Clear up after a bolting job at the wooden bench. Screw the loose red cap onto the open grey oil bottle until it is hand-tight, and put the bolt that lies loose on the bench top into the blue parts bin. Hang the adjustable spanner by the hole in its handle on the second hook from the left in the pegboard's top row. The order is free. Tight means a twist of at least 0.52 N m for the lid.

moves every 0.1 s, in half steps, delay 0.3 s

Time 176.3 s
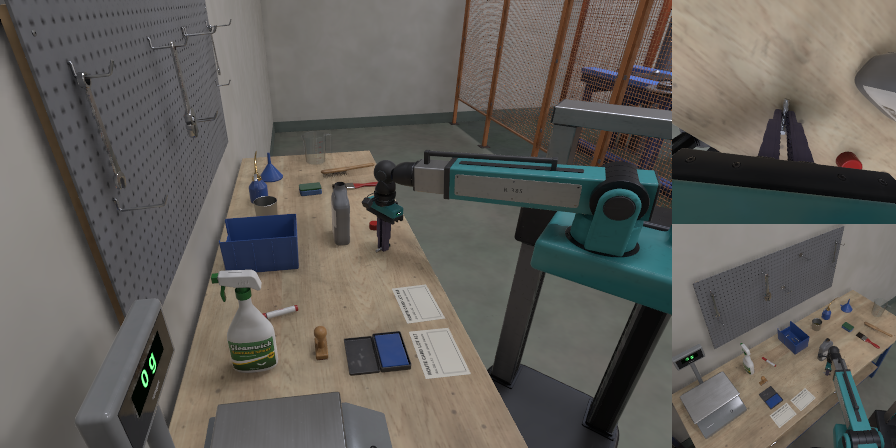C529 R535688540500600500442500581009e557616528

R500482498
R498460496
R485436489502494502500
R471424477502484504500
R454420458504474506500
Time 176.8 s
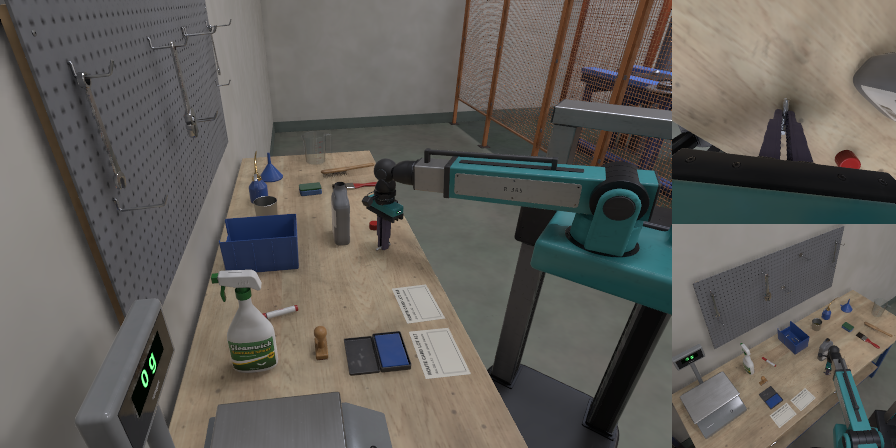C529 R535686540500600500442500581008e557615528

R439426445504466508500
R425432438504462510500
R413438440505460512500
R402448453507460512500
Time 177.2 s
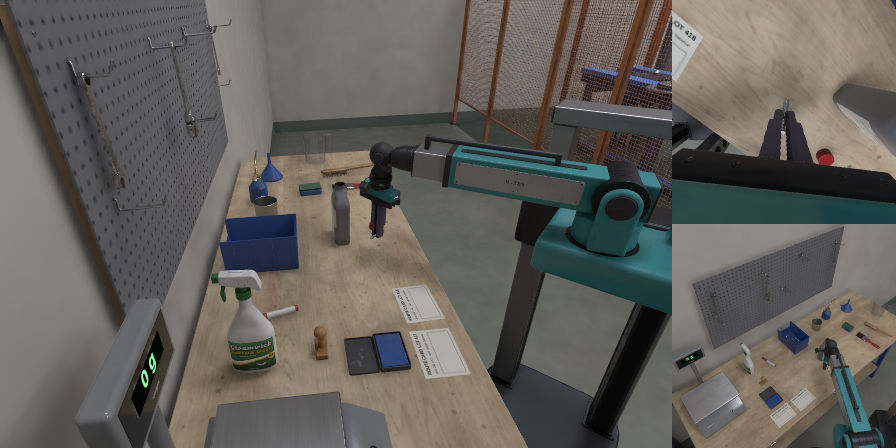C529 R528669534497600502431496572008e554602523

R392458467507462512500
R383466482507466514500
R380474494507468514500
R380480502509470512500
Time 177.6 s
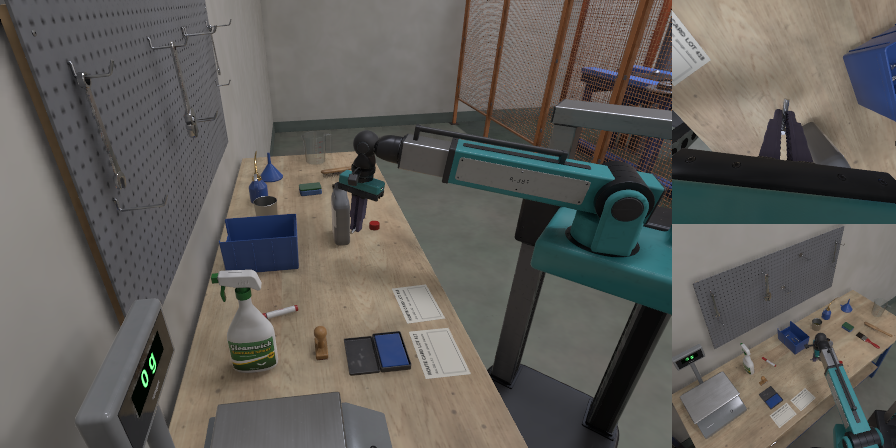C529 R509657522488599505414487549008e542591512

R378484508509474512500
R378486508509474512500
R378486506509474512500
R378484504509474512500
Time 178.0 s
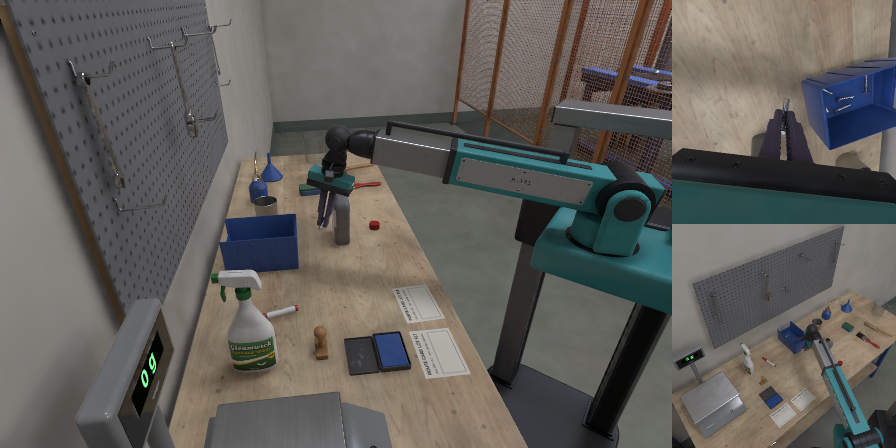C529 R483652521479598506406478526008e524587510

R380486504509476512500
R390490502510478509500
R404494501508480510500
R432502499506486508500
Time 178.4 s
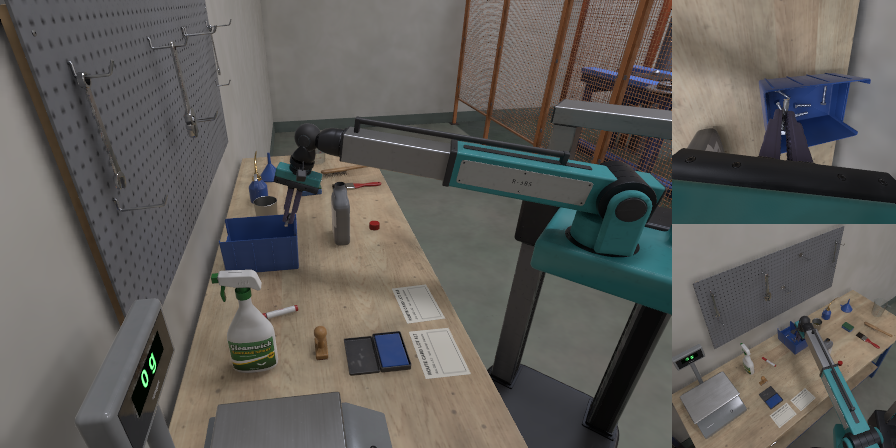C529 R456648523471595507405470506008e503585511

R462512500504492504500
R486510499502496502500
hold
hold
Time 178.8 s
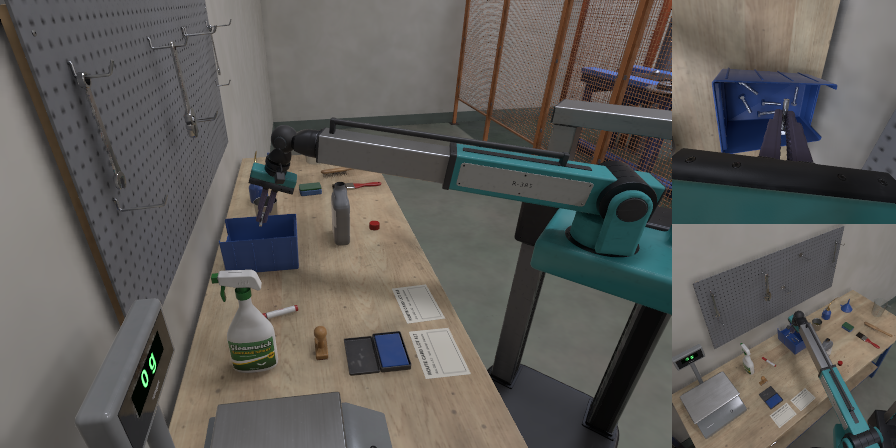C529 R438648523465593509406465492008e488585511

hold
R492520502
R482544505
R472570507
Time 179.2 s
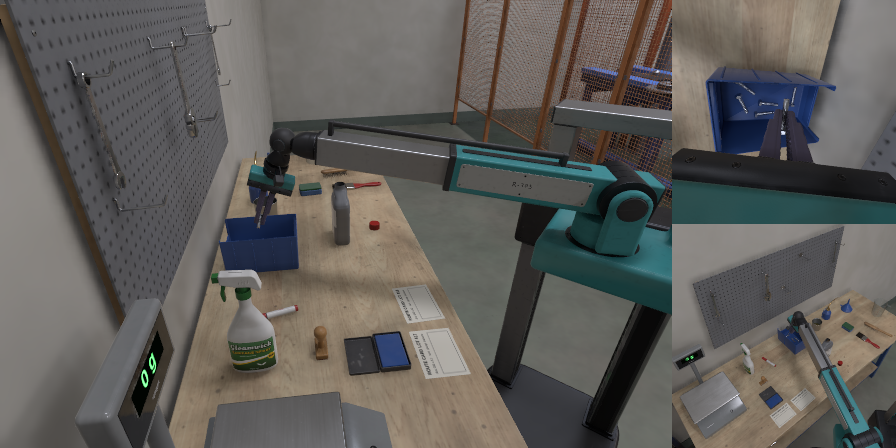C529 R437649523464593509407465491008e487587511

R466584508
R464590508
R466588508
R470580507
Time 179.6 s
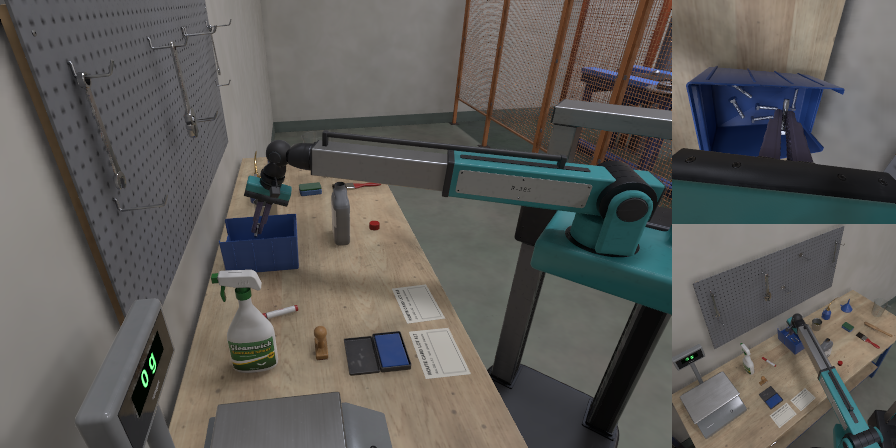C529 R433660524464593509407465491008e483594512

R474568505
R480550505
R486534503500500500516
R494516502
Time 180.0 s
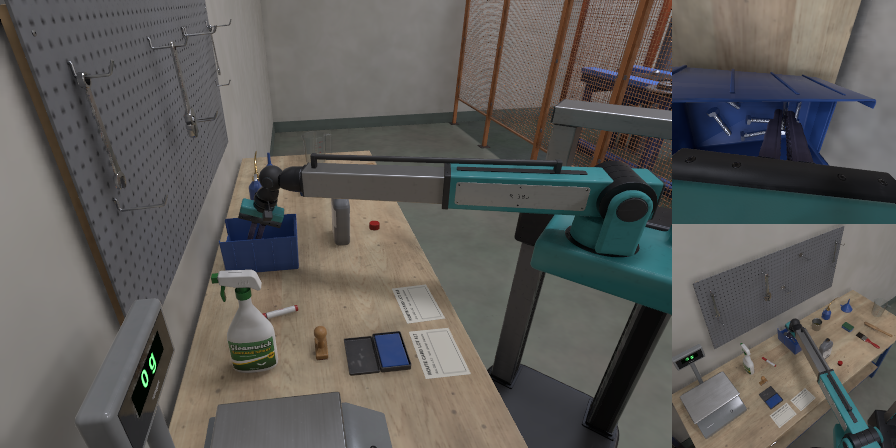C529 R426679526464593509407465491008e476611514

hold
R500500500
hold
hold
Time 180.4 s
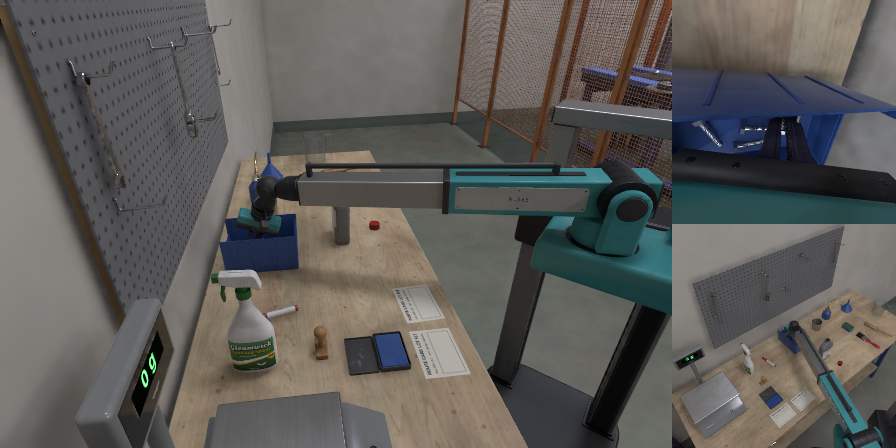C529 R424685526464593509407465491008e473618514

hold
hold
R508482498
R516460495
R526434493
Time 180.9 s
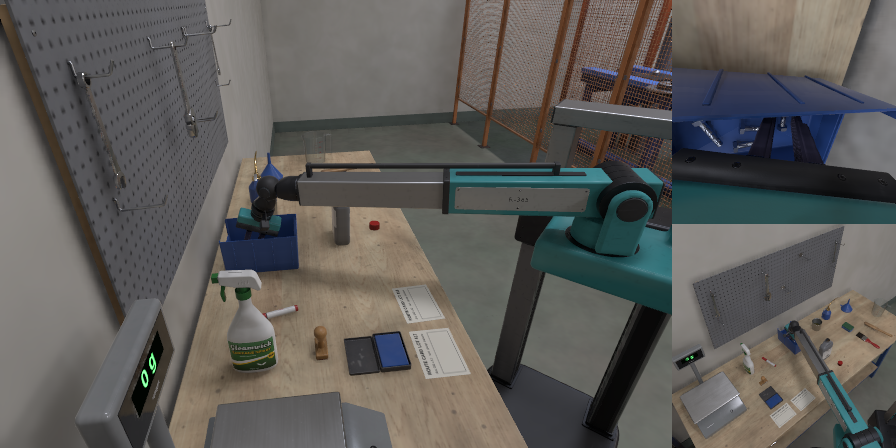C529 R423685526464593509407465491024e473618514

R534414492
R538404492
R542400494
R546400500502496498500
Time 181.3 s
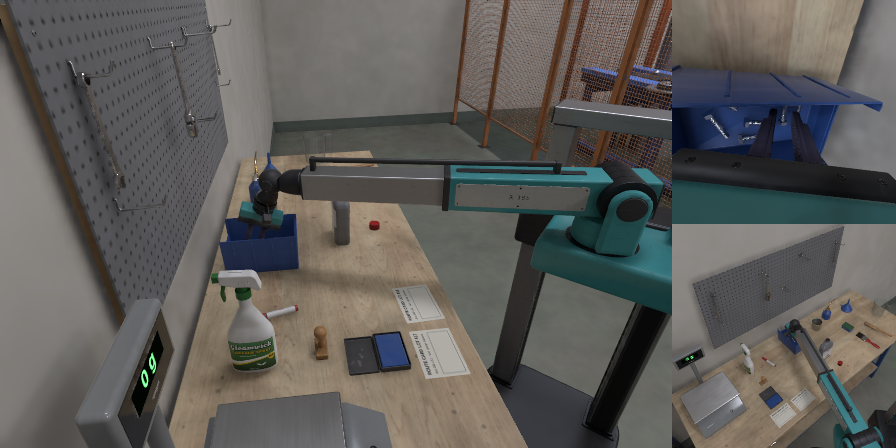C529 R427677525464593509407465491024e476611514

R554402507504490498500
R565410521508482496500
R574420532510474492500
R582432544513468489500
